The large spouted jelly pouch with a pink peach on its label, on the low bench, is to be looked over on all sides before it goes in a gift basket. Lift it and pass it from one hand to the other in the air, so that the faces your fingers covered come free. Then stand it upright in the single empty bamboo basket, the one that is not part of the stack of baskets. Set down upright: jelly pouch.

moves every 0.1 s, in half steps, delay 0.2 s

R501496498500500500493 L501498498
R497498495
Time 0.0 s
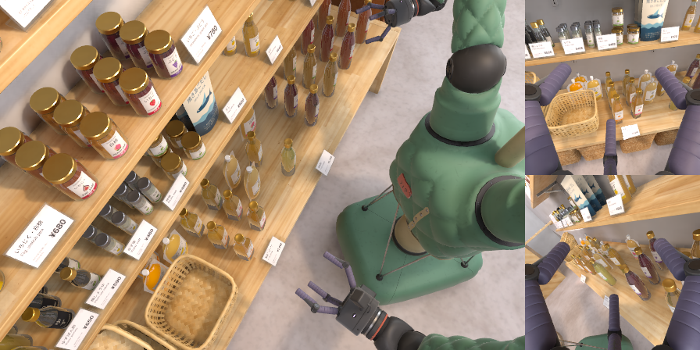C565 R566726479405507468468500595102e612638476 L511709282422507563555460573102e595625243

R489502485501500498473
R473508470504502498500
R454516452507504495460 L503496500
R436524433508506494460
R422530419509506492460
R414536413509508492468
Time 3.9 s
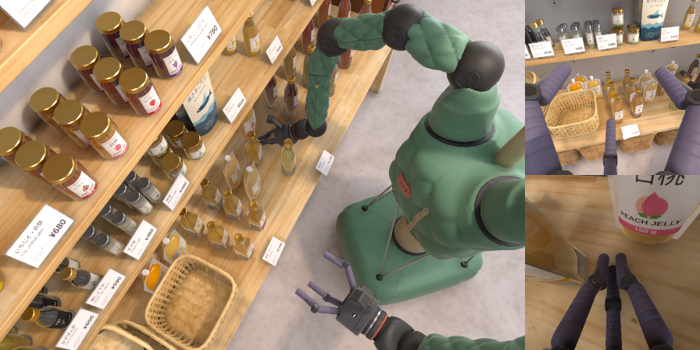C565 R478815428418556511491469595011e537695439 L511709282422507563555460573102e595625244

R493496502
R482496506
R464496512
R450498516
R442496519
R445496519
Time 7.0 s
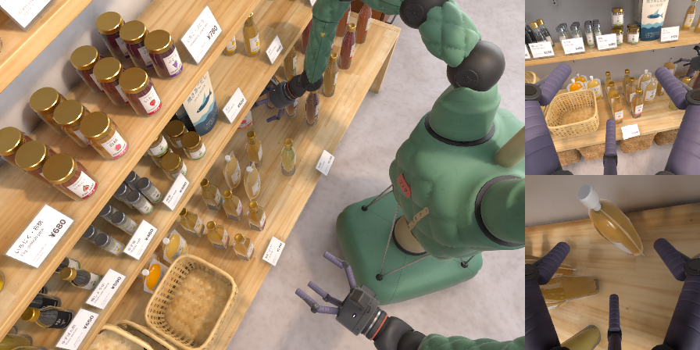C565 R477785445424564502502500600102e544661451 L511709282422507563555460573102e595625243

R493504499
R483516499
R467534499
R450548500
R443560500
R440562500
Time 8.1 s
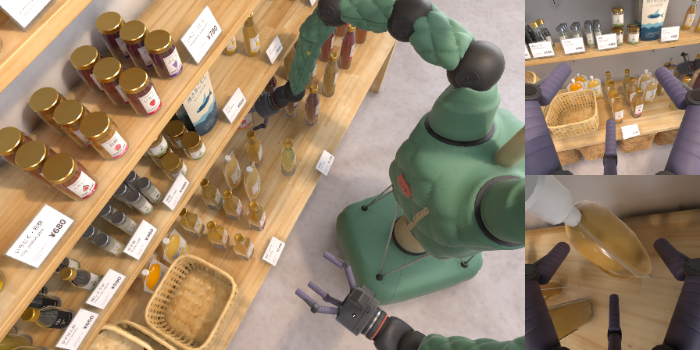C565 R462801445424564502502500600102e537680446 L511709282422507563555460573102e595625243

hold
hold
R501496498499500502460
R501496498499500502460
R501498498500500500460
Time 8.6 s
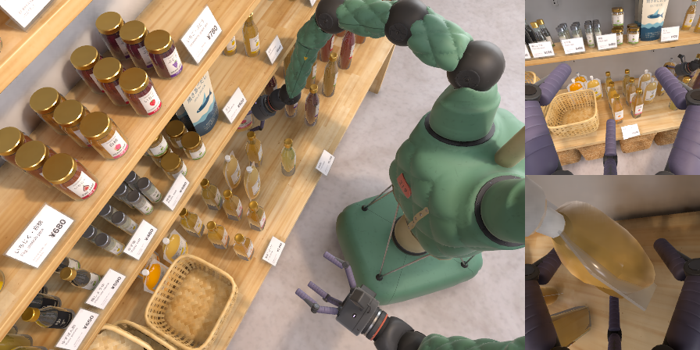C565 R460803445423564502502500600102e536682446 L511709282422507563555460573102e595625243

hold
R501498498500500500460
R504500498498500499460
R504502498498500499460
R504502498498500499490
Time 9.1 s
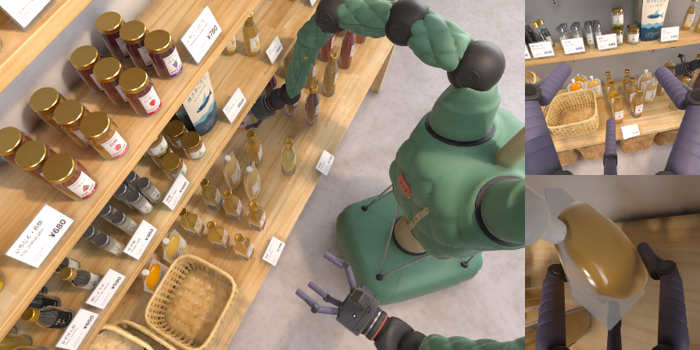C565 R460803445423564502502500600064e536681446 L511709282422507563555460573102e595625243

R504502498498500499490
R504502498498500499490
R501502498500500500490
R503502500500502500490
R503502500498502499490
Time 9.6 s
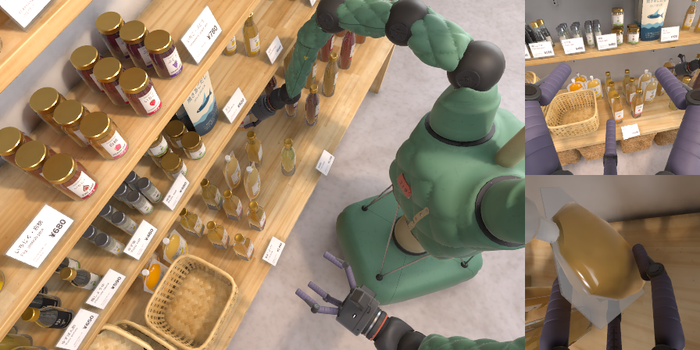C565 R460803445423564502502500600057e536681446 L511709282422507563555460573102e595625243

R501502498498500499500
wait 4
R509496495
R518490491
R536478485
R551462480
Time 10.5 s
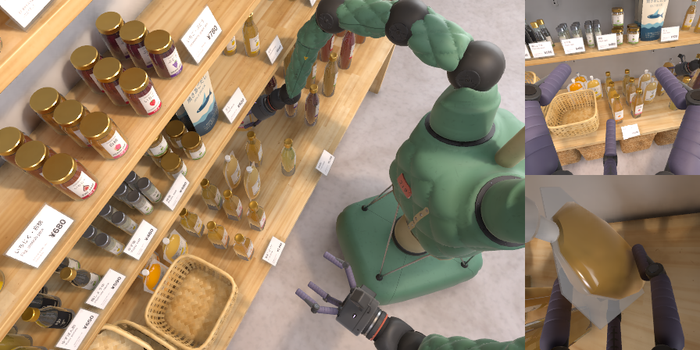C565 R460803445423564502502500600056e536681446 L511709282422507563555460573102e595625243

R566444474502498501500
R583436465502496501500
R600434458502492501500
R609432453500490500500
R615434450499486502500
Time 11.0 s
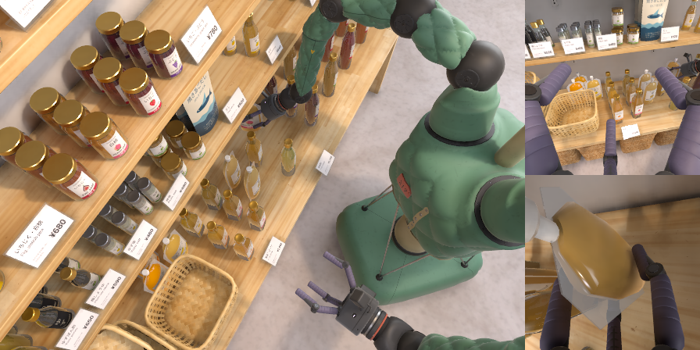C565 R473795440424565501501500600056e540669448 L511709282422507563555460573102e595625243

R617438447499482502500
R619442445499478502500
R618444442500472500500
R618444439500468500500
R619446435499466502500
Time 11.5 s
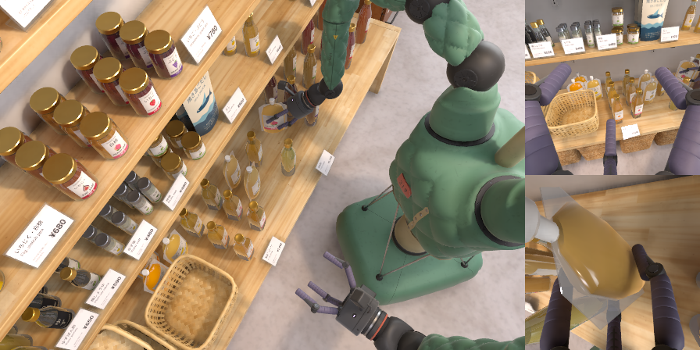C565 R497783429424565492490500599056e550657453 L511709282422507563555460573102e595625243

R616448430499464502500
R614448423499462502500e542474527 Le498502499
R605450418500460503500e535476524
R595452410499458502500e530476514 L503498503501500496496
R581454406499456502500 L502500507501502490500
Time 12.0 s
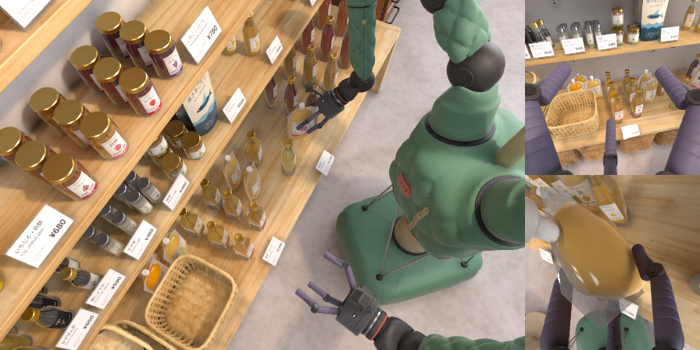C565 R521772415429565473465500594056e560650459 L511709282422507563555460573102e595625243

R565458403500454500500 L501502514500504482491
R549466400500452500500 L501508521500504472500
R533468400500450500500 L500510526501506462486
R519472399499450502500 L500510528500506456500
R506474399499450502500 L501510530500508453494
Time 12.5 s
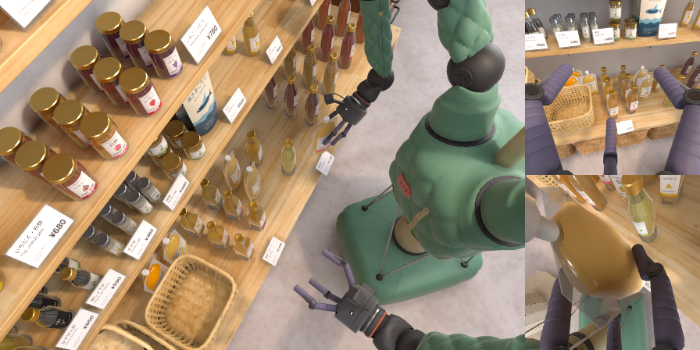C565 R536765396441565452438500578056e560644456 L511710285425516564552453572089e595621246

R496476395499450502500 L501510530500508453500
R487478393499450502500 L501510530500508453495
R477480390499448502500 L501510530500508453500
R470480389499450502500 L502510533500508453494
R463482386502450501500 L502510533500508453500
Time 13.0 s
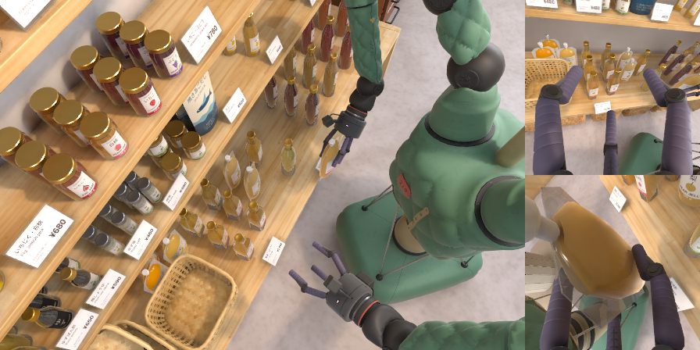C565 R536760374462564434414501551056e548639442 L510713291438539568537437569077e594614251

R457484383502450501500 L502510533500506453495
R449484380499450502500 L503508531500506453500
R444484380499450502500 L503508531500508453494
R439486379499452502500 L503508531501508452500
R438486381499452502500 L503508531500508453496
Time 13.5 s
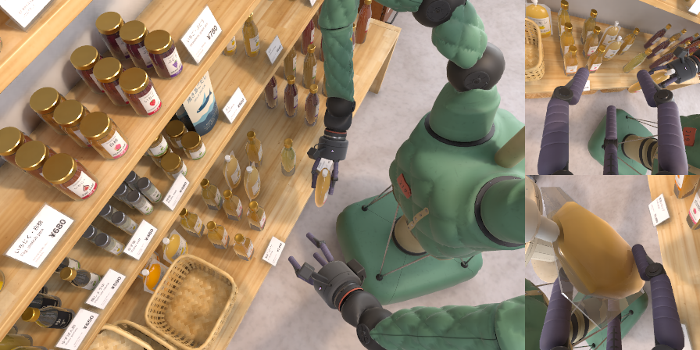C565 R527758349488565425401501516056e535635420 L510715298459556571517428567064e589612256

R440488385499454502500 L504508529500506453500
R444488396499458502500 L503506528499506457500
R453490416499468502500 L502504523500504466500
R465490439499476502500 L504504517499504476500
R480492465 L504500511500502487500
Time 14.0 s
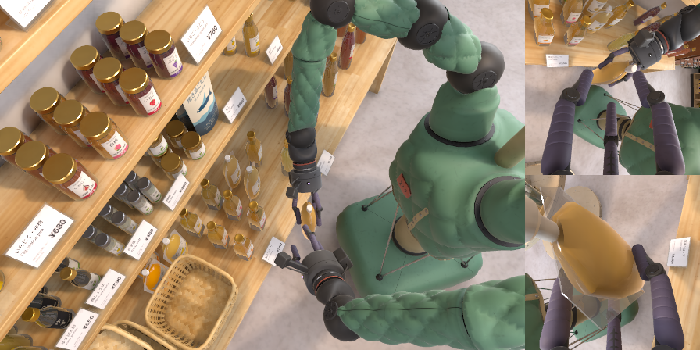C565 R515756325514564425402501482056e527638400 L510717304483566573496425566055e581614259

L503498505501502493503
hold
hold
hold
L502498501499500502497
